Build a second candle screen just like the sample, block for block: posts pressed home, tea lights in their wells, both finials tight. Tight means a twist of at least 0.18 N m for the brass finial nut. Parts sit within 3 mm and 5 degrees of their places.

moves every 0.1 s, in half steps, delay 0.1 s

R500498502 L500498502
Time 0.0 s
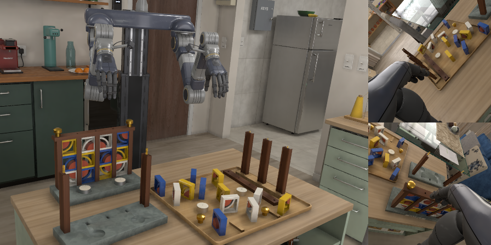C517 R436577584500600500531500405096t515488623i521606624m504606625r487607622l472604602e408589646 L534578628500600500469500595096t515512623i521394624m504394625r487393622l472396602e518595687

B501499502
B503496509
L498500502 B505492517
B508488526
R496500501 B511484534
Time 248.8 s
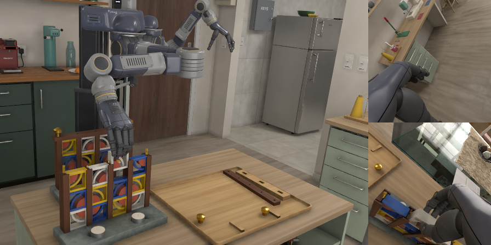C517 R460599491495600506565508425015t517534625i523565624m504564622r488578622l474587609e506540544 L550542733500600500400500509096t515512623i521394624m504394625r487393622l472396602e487551766

R498534502
R498524502e498508500
R498510500e500498500
hold
hold
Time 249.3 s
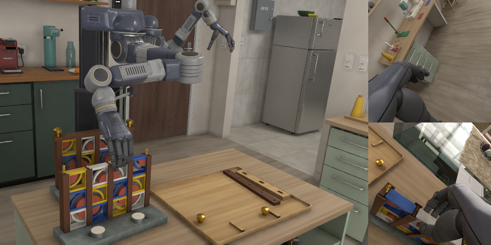C517 R460605491495600506565507425015t517534625i523565624m504564622r488578622l474587609e506543544 L550542733500600500400500509096t515512623i521394624m504394625r487393622l472396602e487552766

hold
R498500500t500507498i500497499m500497499l500502499
Rt501500500i500499500m500499500l500499500
R498500500502500500500t500498500i500501500m500502500r500502500
Rt500497500i500503500m500503500r500503500l500505499
Rt500497500i500504500m500504500r500505500l500505499
Rt499489499i500509500m500509501r500508500l500507498
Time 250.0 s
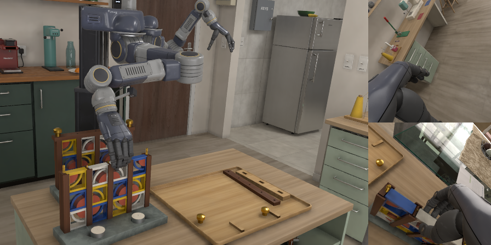C517 R460605491495600506565508425020t517531625i523567624m503567623r488581622l474589609e506543544 L550542733500600500400500509096t515512623i521394624m504394625r487393622l472396602e487551766

Rt499486500i499510501m500511502r500508500l499506498
Rt499488499i499507501m500508502r500503500l499503499
Rt499494500i499502501m500502502r500498500l499500500
Ri499500500r500495500l500496502
Rr500494500l500495502
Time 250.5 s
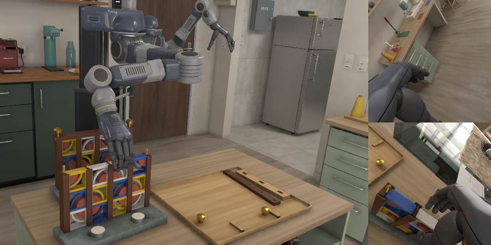C517 R460605491495600506565508425044t516518625i522577625m503577625r488587622l473595607e506543544 L550542733500600500400500509096t515512623i521394624m504394625r487393622l472396602e487552766

Rr500493500l500494502
R498486502r500494500l499496501
R498464502l499496500
R507448507500498498500l500495500
R525444516500490498500l500493500e520468519
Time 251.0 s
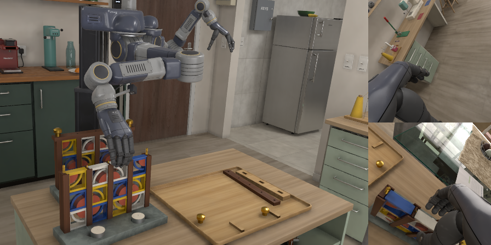C517 R460600491495600506565508425044t515517625i521576625m503576626r488578622l472586609e506540545 L550542732500600500400500509096t515512623i521394624m504394625r487393622l472396602e487551766

R550458528498482500500l501493500e531476537
R573480544498474500500l500496500e543492557
R587496553500468498500e545496569
R591502555500466498500e542500574
R589502555500466498500e539502578
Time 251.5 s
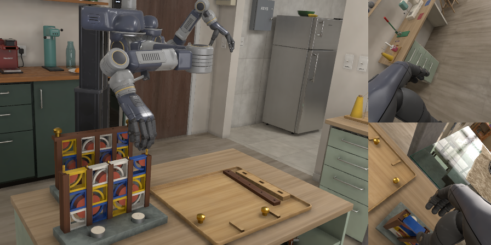C517 R479593502495600504581506441044t515517625i521576625m503576626r488578622l472579609e517536561 L550542733500600500400500509096t515512623i521394624m504394625r487393622l472396602e487552766

R587502553500466498500e530498576
R587506553502466498500e526500577
R587512553502466498500e522504577
R587518553500466498500e518504578
R587524551500468498500
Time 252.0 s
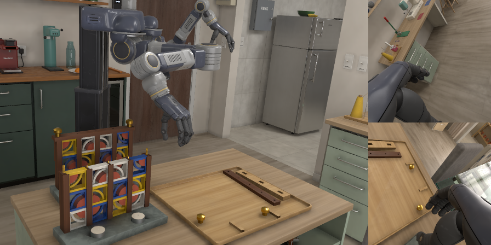C517 R501594516495600502594505467044t515517625i521576625m503576626r488578622l472579609e523537578 L550542733500600500400500509096t515512623i521394624m504394625r487393622l472396602e487552766

R586532549499468496500
R584536548499468496500e503514562
R580542549502470498500e499516553
R578546547502472498500e499516549
R575552543500472498500e495524540
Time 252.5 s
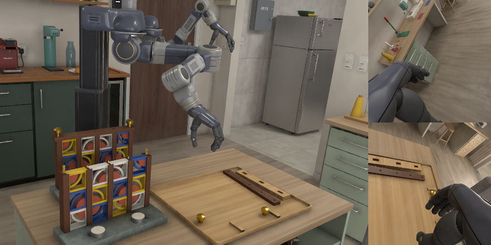C517 R527605532496600501600504500044t515517625i521576625m503576626r488578622l472579609e524542599 L550542733500600500400500509096t515512623i521394624m504394625r487393622l472396602e487552766

R573556542499472496500e495524529
R571560542499472496500
R571562542500474498500
R570562540500474498500
R570562540502474498500e494528503
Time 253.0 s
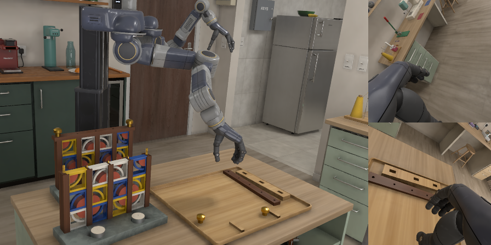C517 R546620543497600500597502524044t515517625i521576625m503576626r488578622l472579609e523548605 L550542733500600500400500509096t515512623i521394624m504394625r487393622l472396602e487552766

R570562540502474498500e495528495
R570562538499474496500e494532491
R559554534499476496500
R543540527500482498500
R525524516500490498500
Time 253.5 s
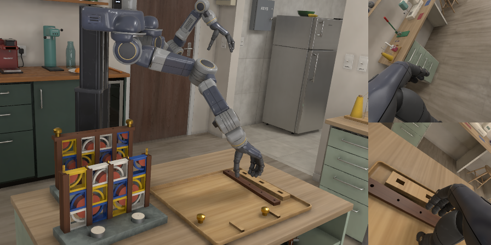C517 R566638555499600500587501549044t515517625i521576625m503576626r488578622l472579609e521558604 L550542733500600500400500509096t515512623i521394624m504394625r487393622l472396602e487552766

R509508504
hold
hold
hold
hold
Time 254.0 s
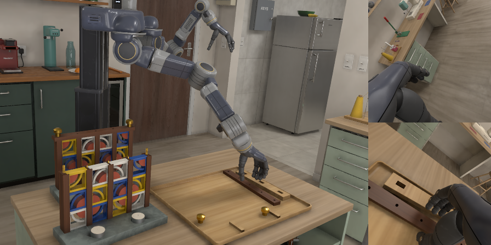C517 R569640557500600500586500551044t515517625i521576625m503576626r488578622l472579609e520559603 L550542733500600500400500509096t515512623i521394624m504394625r487393622l472396602e487552766

hold
R497500496
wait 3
R498500500
R498506502
R498510502502498500500
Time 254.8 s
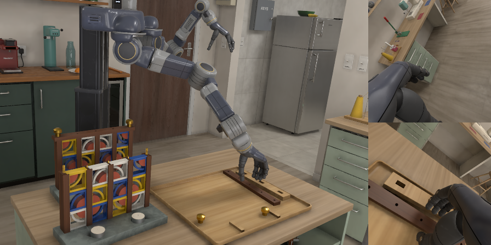C517 R569640557500600500586500551044t515517625i521576625m503576626r488578622l472579609e520559603 L550542733500600500400500509096t515512623i521394624m504394625r487393622l472396602e487552766

R498510502
R498510500
R500510500
R500510498
R498510498
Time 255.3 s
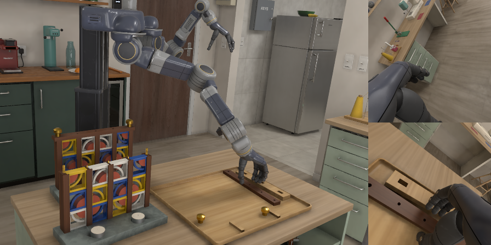C517 R569644557500600501585500552044t515517625i521576625m503576626r488578622l472579609e520561602 L550542733500600500400500509096t515512623i521394624m504394625r487393622l472396602e487552766

R498510500
R498508500
R496506499
R493502497
R493502495m501501500
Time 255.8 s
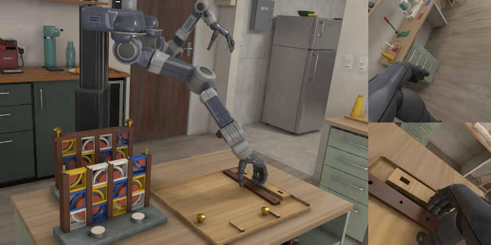C517 R569646557500600501585500552044t515517625i521576625m503576626r488578622l472579609e520562601 L550542733500600500400500509096t515512623i521394624m504394625r487393622l472396602e487552766

R491500494
R488500492e501494496
R486500492
R486498492
R489500494
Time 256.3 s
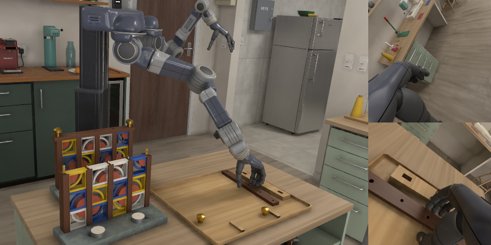C517 R566646556500600501585500552044t515517625i521577625m504577626r488578622l472579609e520562601 L550542733500600500400500509096t515512623i521394624m504394625r487393622l472396602e487552766

R491500496
R498500498
R502502502m499499499
R505504503
R505506503
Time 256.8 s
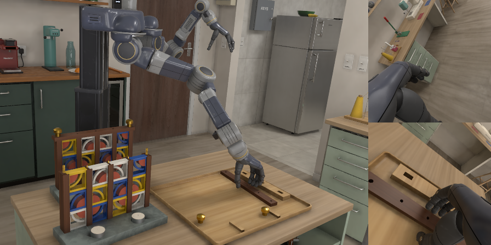C517 R566647555500600501585500552044t515517625i521577625m504576625r488578622l472579609e520562600 L550542733500600500400500509096t515512623i521394624m504394625r487393622l472396602e487552766

R504506501
R502506502
Rm501501501
hold
hold
Rt501511500i500496501m500500501
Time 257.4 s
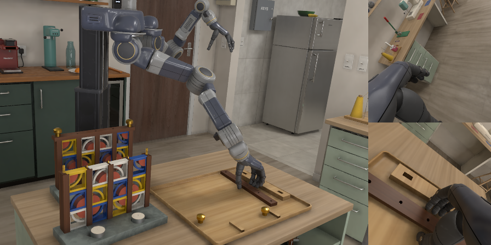C517 R567648556500600501586499552043t515517625i521577625m504575625r488578622l472579609e519563600 L550542733500600500400500509096t515512623i521394624m504394625r487393622l472396602e487552766

Rt500513500i502496501
Rt501515499i502491499m500496501
Rt502515498i501491499m500493499
Rt502516496i500491498m500492497
Rt501516496
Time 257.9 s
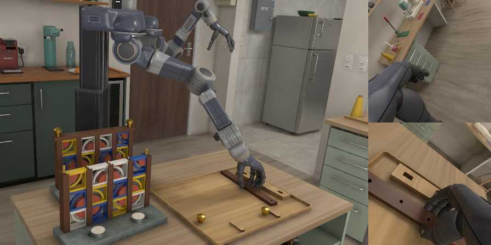C517 R567648556500600501585500552025t516530625i523571626m504571625r488578622l472579609e519563600 L550542733500600500400500509096t515512623i521394624m504394625r487393622l472396602e487552766

Rt500516496i499492498
R498500498
Rt500516496
Ri499491498
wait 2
R493474497500502498500
R484448493500504498500
R464440478500512500500e509466515
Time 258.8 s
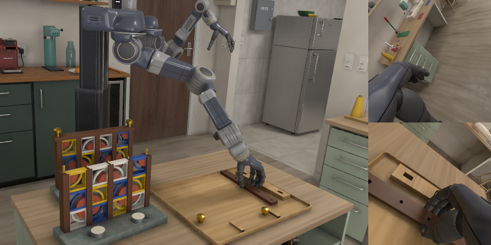C517 R566646556500600500586500551025t515531625i523571625m504572625r488578622l472579609e520562601 L550542733500600500400500509096t515512623i521394624m504394625r487393622l472396602e487552766

R438444462500522502500e509466506
R422446453500528500500e507472505
R416448450500530500500e506478499
R416452450500530502500e507476484
R415454448500528502500
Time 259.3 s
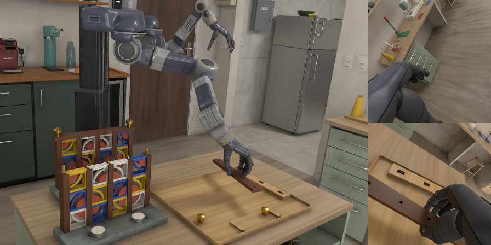C517 R548629544500600500595500530025t515531625i523571625m504572625r488578622l472579609e522552603 L550542733500600500400500509096t515512623i521394624m504394625r487393622l472396602e487552766

R415452448500528502500
R415452448500530500500
R415454448500530500500e504480457
R415456448502530502500e503480447
R416456450502528502500e500484445
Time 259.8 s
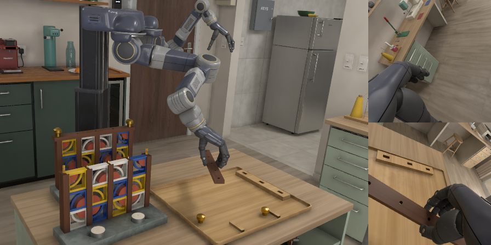C517 R525616530500600500600500502025t515531625i523571625m504572625r488578622l472579609e523548592 L550542733500600500400500509096t515512623i521394624m504394625r487393622l472396602e487551766

R416454452500528502500e498484445
R418454452500530500500e496480442
R418454452500530500500e491482437
R416452450500530502500e486482433
R413452449500530502500e481484430
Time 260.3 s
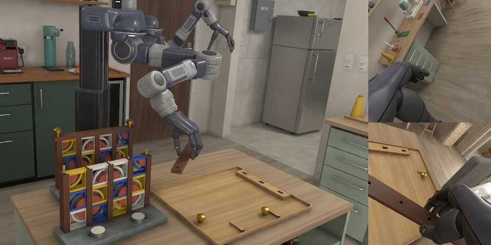C517 R502604516500600501596500474025t515531625i523571625m504572625r488578622l472579609e522543575 L550542733500600500400500509096t515512623i521394624m504394625r487393622l472396602e487552766

R414452451500530500500e477480429
R416452452500528500500e471478428
R416452450500528500500e469480432
R416452450500530502500e466478433
R418450450500530502500e461474440
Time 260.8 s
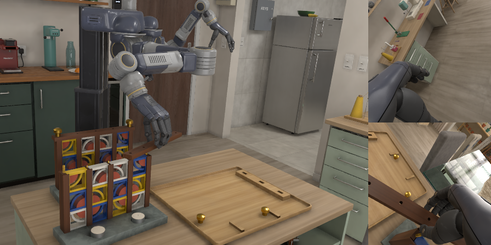C517 R479590502500600501585501448025t515531625i523571625m504572625r488578622l472579609e513537554 L550542733500600500400500509096t515512623i521394624m504394625r487393622l472396602e487551766

R418452452500530500500e457478441
R416460452500530500500e453478443
R418476454500528500500
R435514465500522500500
R457546477498514500500
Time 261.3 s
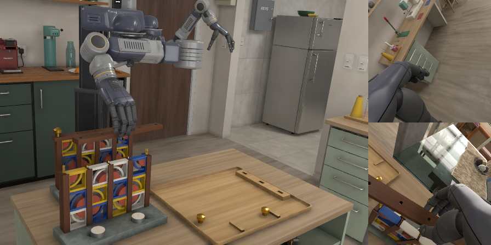C517 R459581490500600502569501428025t515531625i523571625m504572625r488578622l472579609e503532541 L550542733500600500400500509096t515512623i521394624m504394625r487393622l472396602e487552766

R477558488498508502500
R491550496e498522498
R498528500
hold
hold
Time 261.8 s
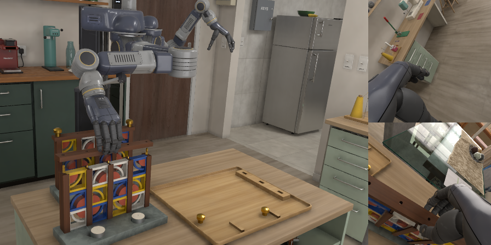C517 R453593486499600502564502423025t515531625i523571625m504572625r488578622l472579609e500538538 L550542732500600500400500509096t515512623i521394624m504394625r487393622l472396602e487552766

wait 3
R498500502
hold
R498498502
R498498502
hold
hold
R498502500502500498500
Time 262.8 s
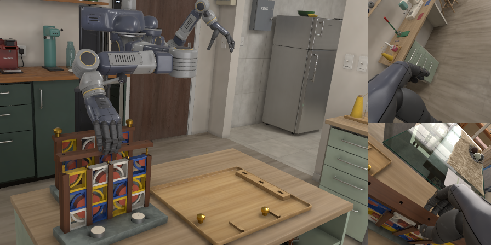C517 R453593486499600501564502423025t515531625i523571625m504572625r488578622l472579609e500538538 L550542733500600500400500509096t515512623i521394624m504394625r487393622l472396602e487552766

R498506500504502497500
R498510500504502497500
R498510500503502495500
R498510500504502497500
R500510500
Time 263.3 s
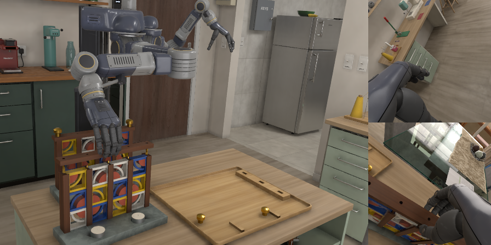C517 R454595486502600504563502422025t515531625i523571625m504572625r488578622l472579609e499539537 L550542733500600500400500509096t515512623i521394624m504394625r487393622l472396602e487552766

R500510500
R498510502
R496510503
R498508500
R498508500
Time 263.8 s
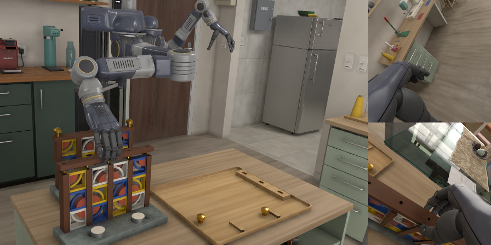C517 R454598487502600505562503422025t515531625i523571625m504572625r488578622l472579609e499541537 L550542733500600500400500509096t515512623i521394624m504394625r487393622l472396602e487552766

R498510500
R498510500
R498508500
R498508500
R498508500
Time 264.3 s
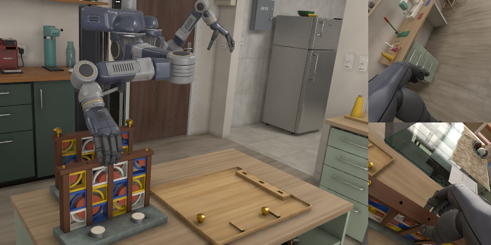C517 R454601486502600505562503422025t515531625i523571625m504572625r488578622l472579609e499543537 L550542732500600500400500509096t515512623i521394624m504394625r487393622l472396602e487552766

R498508500
R498498500
hold
hold
hold
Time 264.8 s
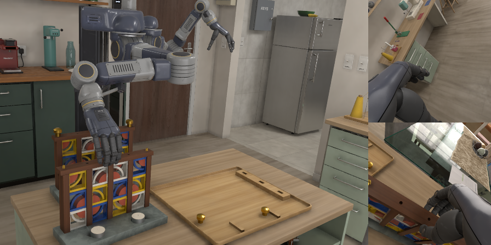C517 R454601486502600505562503422025t515531625i523571625m504571624r488578622l472579609e499543537 L550542732500600500400500509096t515512623i521394624m504394625r487393622l472396602e487552766

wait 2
R498500500t501509498i500495499m500497499
Rt500501500i500499500m500499500
Rt500499500i500501500m500501500r500502500l500502500
Rt500497500i500503500m500503500r500503500l500503500
Rt500497500i500504500m500504500r500505500l500505500
Rt500490499i500507500m500507500r500507500l500507500
Rt500487499i499507500m500507500r500506500l501505500
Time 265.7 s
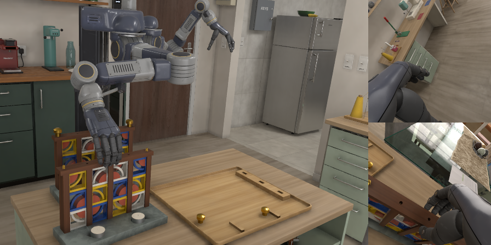C517 R454601486502600505562503422033t515527626i523575625m504575625r488581622l472583609e499543537 L550542733500600500400500509096t515512623i521394624m504394625r487393622l472396602e487552766

Rt500490499i498503500m500504500r500502500l500502500
Ri498499500m500499501r500498500l500498500
Rm500497501r500495500l500497500
Rr500494500l500494500
Rr500495500l500495500
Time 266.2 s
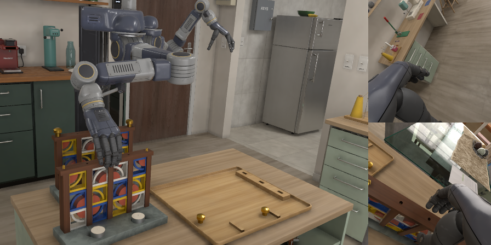C517 R454601486502600505562503422047t515516624i521578626m504578626r488582622l472584609e499543537 L550542733500600500400500509096t515512623i521394624m504394625r487393622l472396602e487552766

R498490500
R498468500
R511454502
R538458505500504500500
R564468507498506500500e552476550
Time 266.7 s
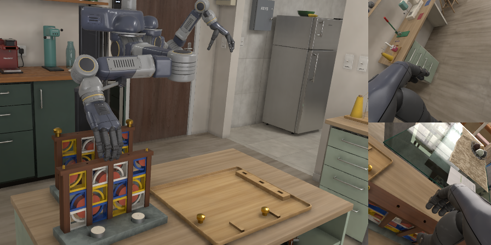C517 R455595486502600505562503422046t515516624i521577626m504578626r488578622l472580609e500540538 L550542732500600500400500509096t515512623i521394624m504394625r487393622l472396602e487552766

R587484509498508500500e561482568
R597498509498508500500e564498584
R597510509498508500500e556506585
R591522510498508500500e546514583
R585538509498508500500e537520579
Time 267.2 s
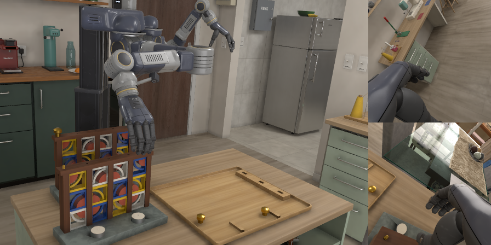C517 R481593489501600503556502417046t515516624i521577626m504578626r488578622l472580609e517539562 L550542733500600500400500509096t515512623i521394624m504394625r487393622l472396602e487552766

R578554506498508500500
R570566506498508500500
R564574505498506500500
R558580506498504500500e509536547
R556580506498504500500e503534538
